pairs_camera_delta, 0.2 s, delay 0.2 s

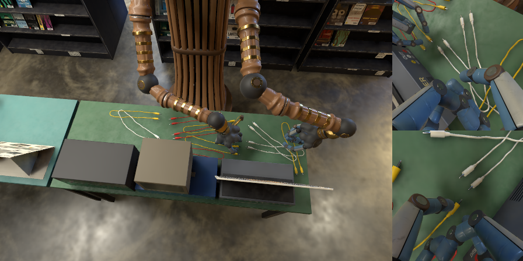R 222 75 1302, 46 43 78, -9 89 -44, 28, tips 0 -22 177, -26 0 114, 0 25 179, -34 0 132. L 463 48 1202, -53 21 82, 27 -88 40, 21, tips 0 19 176, -25 0 114, 0 -22 179, 12 0 157. Base. Camera 2061, -3 -41 -91

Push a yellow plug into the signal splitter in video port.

R: position x=+2 y=+10 z=+20 rotation rx=-1.9 ry=+1.3 rz=+3.7 grip=-1 thumb thumb_x=+0 thumb_y=+0 thumb_z=+0 index index_x=+0 index_y=+0 index_z=+0 middle middle_x=+0 middle_y=+0 middle_z=+0 ring ring_x=+0 ring_y=+1 ring_z=+1 | L: position x=+0 y=+0 z=+0 grip=+1 thumb thumb_x=+0 thumb_y=+0 thumb_z=+0 index index_x=+0 index_y=+0 index_z=+0 middle middle_x=+0 middle_y=+0 middle_z=+0 ring ring_x=+2 ring_y=+0 ring_z=-1 | base forward=+0 left=+0 turn_left=+0.0
